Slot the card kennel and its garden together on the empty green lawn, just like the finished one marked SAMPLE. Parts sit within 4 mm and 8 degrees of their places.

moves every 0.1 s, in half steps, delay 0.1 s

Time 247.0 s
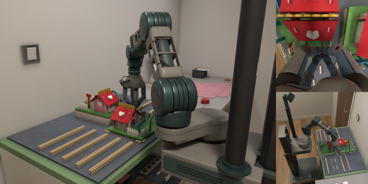C516 R495595521499600500482500598005t500489657i512500658m500513657r489500657e515501457

Rt500508496i487498493m500489494r512498494
R500502502t500501499i498500499m500498499r502500499
Rt500498500i502500500m500502500r498500500
Rt500496500i503500500m500503500r496500500
Rt500492500i507500500m500508500r492500500
Rt500487500i512500500m500514500r487500500
Rm500511501
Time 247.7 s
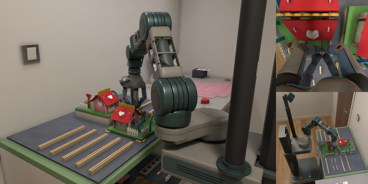C516 R495595521499600500482500598022t500480657i520500658m500521657r480500657e515501458

Rt500495500i505500500m500504501r495500500
R500500500
Rt500501500
hold
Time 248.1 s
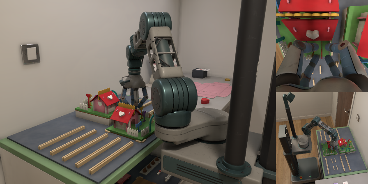C516 R495595521499600500482500598031t500475657i525500658m500525658r475500657e515501458

hold
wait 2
R500492500
R500478500
R499464496
